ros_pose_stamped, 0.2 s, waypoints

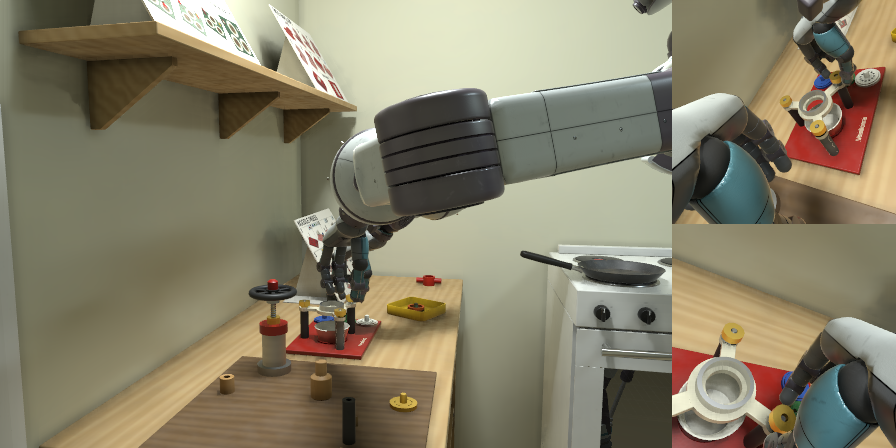R 755 -197 116, 0 2 -100, 96 -27 -1, 19, tips 21 31 153, 23 85 155, 9 55 92. L 676 48 190, 0 0 -100, -80 60 0, 49, tips 21 -23 153, 30 -93 155, 6 -93 154. Base. Camera 282 1089 457, 37 -92 -12, -93 -37 -1
right_pose: {position: {x: 0.7548, y: -0.1969, z: 0.1156}, orientation: {x: -0.797, y: -0.604, z: -0.005, w: 0.009}}
right_gripper: {position: 0.0187}
right_thumb: {thumb_x: 0.0214, thumb_y: 0.0306, thumb_z: 0.1530}
right_index: {index_x: 0.0225, index_y: 0.0849, index_z: 0.1546}
right_middle: {middle_x: 0.0089, middle_y: 0.0545, middle_z: 0.0924}
left_pose: {position: {x: 0.6764, y: 0.0480, z: 0.1898}, orientation: {x: 0.446, y: -0.895, z: 0.001, w: 0.002}}
left_gripper: {position: 0.0492}
left_thumb: {thumb_x: 0.0214, thumb_y: -0.0231, thumb_z: 0.1532}
left_index: {index_x: 0.0301, index_y: -0.0926, index_z: 0.1545}
left_middle: {middle_x: 0.0060, middle_y: -0.0928, middle_z: 0.1542}
base: {forward: 0.0000, left: 0.0000, turn_left: 0.000}

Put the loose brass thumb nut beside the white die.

right_pose: {position: {x: 0.7544, y: -0.1964, z: 0.1137}, orientation: {x: -0.907, y: -0.421, z: -0.001, w: 0.001}}
right_gripper: {position: 0.0191}
right_thumb: {thumb_x: 0.0212, thumb_y: 0.0304, thumb_z: 0.1530}
right_index: {index_x: 0.0229, index_y: 0.0845, index_z: 0.1545}
right_middle: {middle_x: 0.0088, middle_y: 0.0546, middle_z: 0.0926}
left_pose: {position: {x: 0.6759, y: 0.0492, z: 0.1886}, orientation: {x: 0.446, y: -0.895, z: 0.001, w: 0.002}}
left_gripper: {position: 0.0494}
left_thumb: {thumb_x: 0.0215, thumb_y: -0.0235, thumb_z: 0.1532}
left_index: {index_x: 0.0300, index_y: -0.0919, index_z: 0.1545}
left_middle: {middle_x: 0.0060, middle_y: -0.0920, middle_z: 0.1541}
base: {forward: -0.0001, left: -0.0001, turn_left: 0.000}
